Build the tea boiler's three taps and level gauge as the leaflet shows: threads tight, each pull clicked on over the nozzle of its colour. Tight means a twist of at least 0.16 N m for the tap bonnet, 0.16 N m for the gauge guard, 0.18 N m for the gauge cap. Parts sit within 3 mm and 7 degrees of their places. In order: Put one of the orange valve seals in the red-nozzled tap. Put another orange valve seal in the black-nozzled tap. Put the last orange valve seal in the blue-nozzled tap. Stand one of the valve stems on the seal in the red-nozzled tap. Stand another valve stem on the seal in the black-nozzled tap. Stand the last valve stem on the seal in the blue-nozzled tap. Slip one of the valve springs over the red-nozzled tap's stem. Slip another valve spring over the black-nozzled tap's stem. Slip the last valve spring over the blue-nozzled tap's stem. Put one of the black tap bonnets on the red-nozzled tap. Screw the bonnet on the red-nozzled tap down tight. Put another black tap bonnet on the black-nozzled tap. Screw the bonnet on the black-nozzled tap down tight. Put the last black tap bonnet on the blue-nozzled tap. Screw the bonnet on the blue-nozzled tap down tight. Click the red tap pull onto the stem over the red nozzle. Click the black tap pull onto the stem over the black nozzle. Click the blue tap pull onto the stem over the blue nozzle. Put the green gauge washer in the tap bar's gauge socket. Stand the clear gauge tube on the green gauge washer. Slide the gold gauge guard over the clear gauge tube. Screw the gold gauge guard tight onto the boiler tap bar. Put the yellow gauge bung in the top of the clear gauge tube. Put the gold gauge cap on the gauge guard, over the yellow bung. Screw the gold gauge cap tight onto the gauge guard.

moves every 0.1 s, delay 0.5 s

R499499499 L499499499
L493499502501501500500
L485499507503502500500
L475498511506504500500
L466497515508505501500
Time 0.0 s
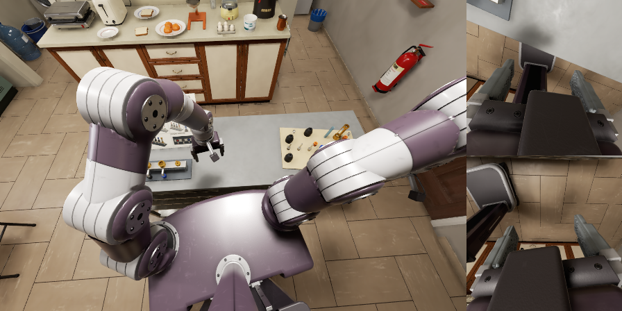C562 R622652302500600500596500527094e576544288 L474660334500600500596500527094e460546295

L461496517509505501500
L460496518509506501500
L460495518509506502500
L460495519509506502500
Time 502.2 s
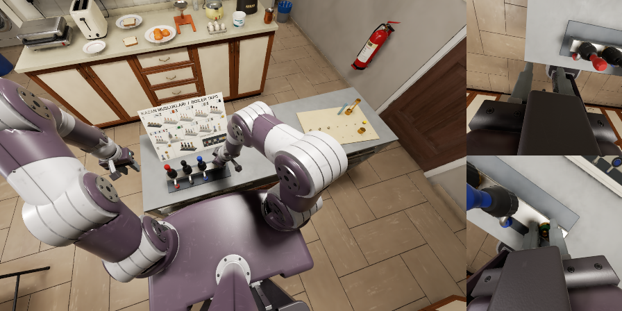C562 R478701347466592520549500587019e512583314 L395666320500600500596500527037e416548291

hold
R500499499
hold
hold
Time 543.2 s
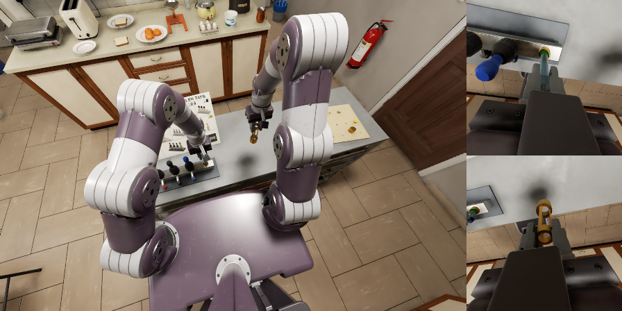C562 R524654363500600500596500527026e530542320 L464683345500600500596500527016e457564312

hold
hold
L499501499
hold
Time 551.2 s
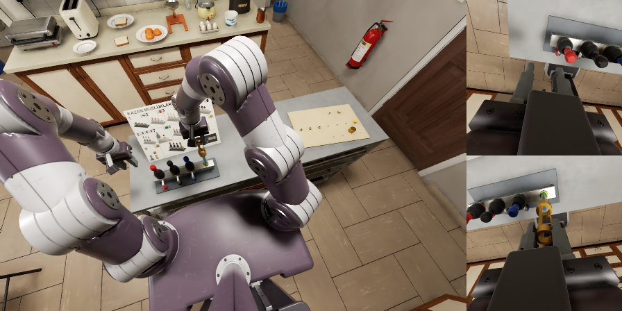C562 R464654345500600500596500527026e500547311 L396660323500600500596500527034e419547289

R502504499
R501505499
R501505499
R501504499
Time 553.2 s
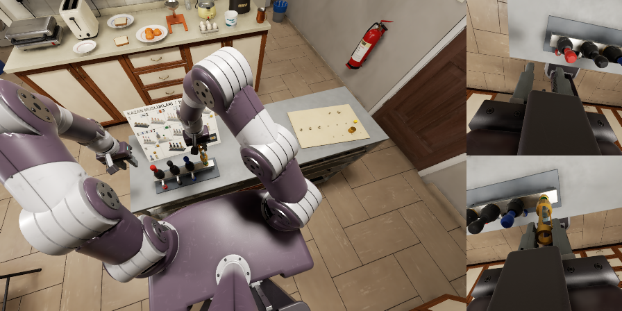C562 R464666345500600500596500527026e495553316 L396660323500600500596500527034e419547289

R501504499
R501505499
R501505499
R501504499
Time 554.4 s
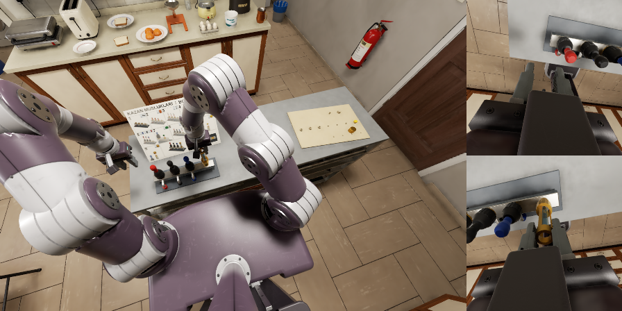C562 R464674345500600500596500527026e492558319 L396660323500600500596500527034e419547289

R502505499
R501504499
R501504499
hold
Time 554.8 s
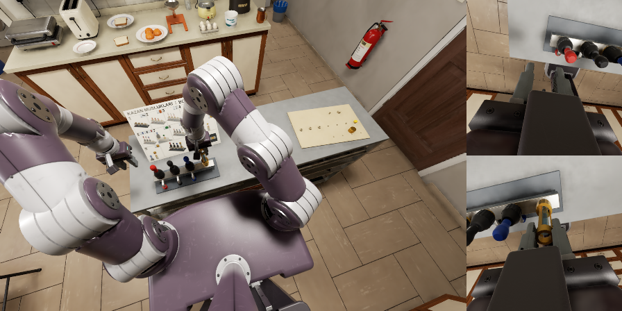C562 R464676345500600500596500527026e491559319 L396660323500600500596500527034e419547289

hold
hold
hold
hold
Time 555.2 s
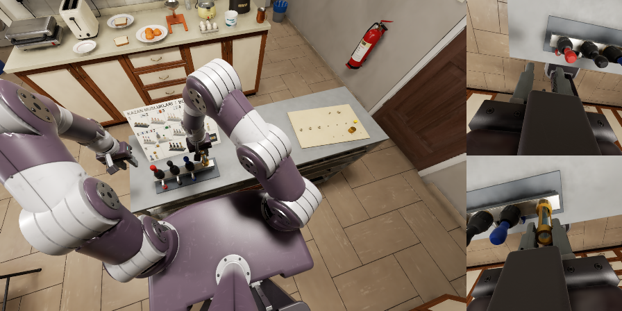C562 R464679345500600500596500527026e490561320 L396660323500600500596500527034e419547289

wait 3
R501499500500505500500
R501499500500521501500
R501500500500536501500
R501500500500542500500
R501501500500542500500
R501500500500542500500
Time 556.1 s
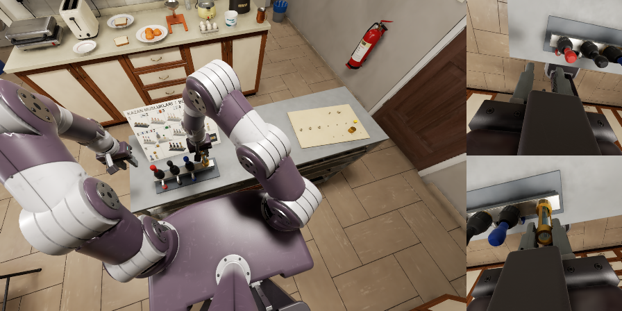C562 R464680345500600500596500526026e490562321 L396660323500600500596500527034e419547289

R501500500500542500500
R501500500501542500500
R501500499501543500500
R502500499500542501500
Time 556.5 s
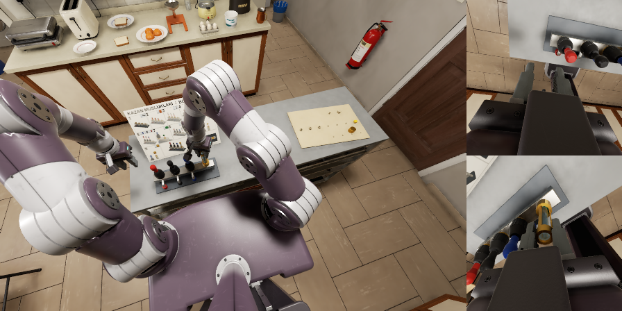C562 R464680345500600500597500474026e490562321 L396660323500600500596500527034e419547289

R502500499500542501500
R501500499501542500500
R502500499500542500500
R502499499500542500500
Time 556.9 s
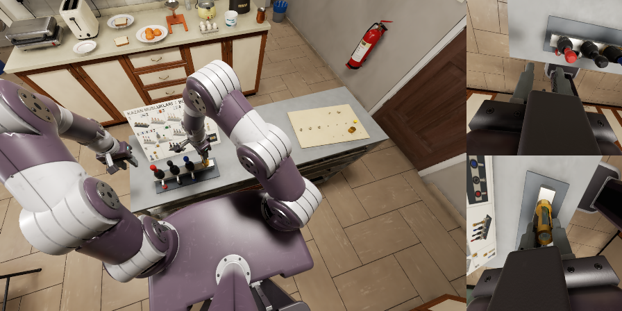C562 R464680345500600500562500422026e490562321 L396660323500600500596500527034e419547289

R501499499500537500500
R501499499500521500500
hold
hold
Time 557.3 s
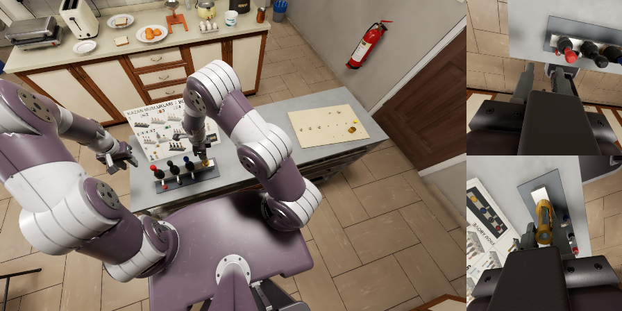C562 R464680345500600500503500400026e490562321 L396660323500600500596500527034e419547289

R502500499500500500514
R502500499500500500510
hold
R501499499
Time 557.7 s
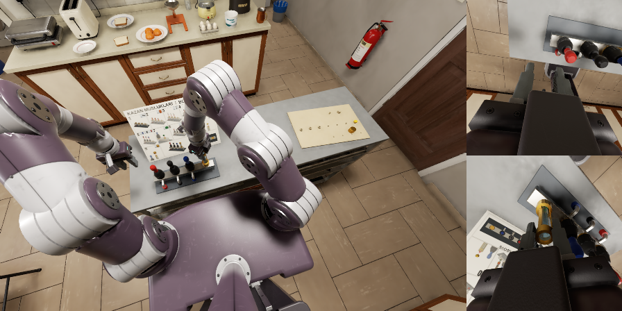C562 R464680345500600500461500408026e490562320 L396660323500600500596500527034e419547289

R501499499500499500500
R501499499500484500500
R501499500500464500500
R501499500500453500500
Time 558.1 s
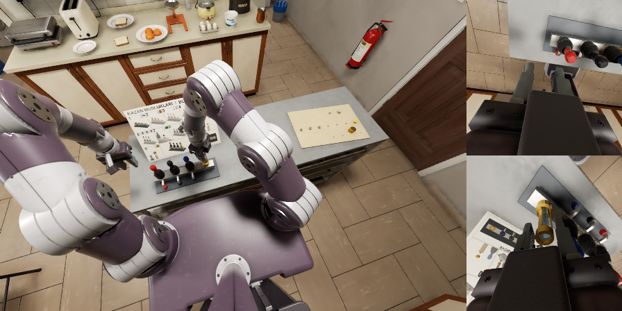C562 R465680345500600500461500408036e490562321 L396660323500600500596500527034e419547289

R501499499500450500500
R501499499500450501500
R501499499500450501500
R502499499500449500500
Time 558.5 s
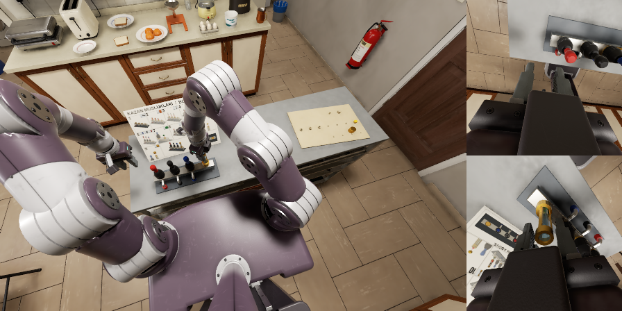C562 R464680345500600500478500403036e490562320 L396660323500600500596500527034e419547289

R502499499500449500500
R501500499500450500500
R501500500500450500500
R501499499500450500500
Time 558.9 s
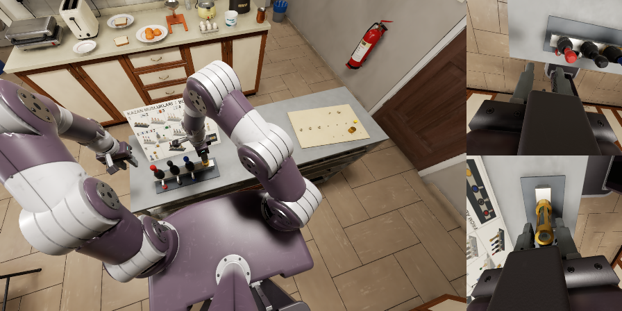C562 R464680345500600500551500414036e490562320 L396660323500600500596500527034e419547289

R501498499500450500500
R501499499500449500500
R502499500500449500500
R502499500500450500500
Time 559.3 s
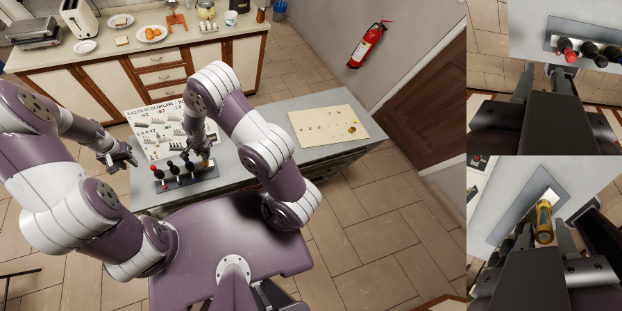C562 R464680345500600500597500474036e490562320 L396660323500600500596500527034e419547289

R501499500500450500500
R501500499500449500500
R501500499500449500500
R501499499500450500500
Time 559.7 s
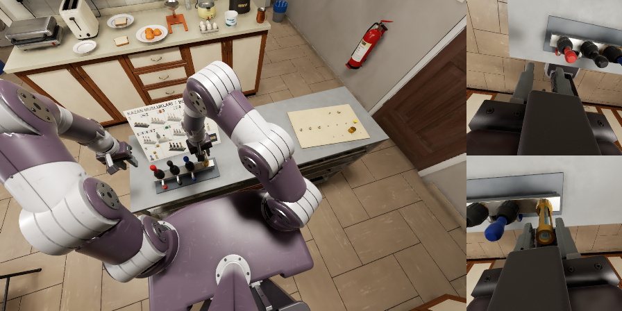C562 R464680345500600500587500549036e490562320 L396660323500600500596500527034e419547289

R501499499500450500500
R501499499500450501500
R502499499500450501500
R502499500500449500500
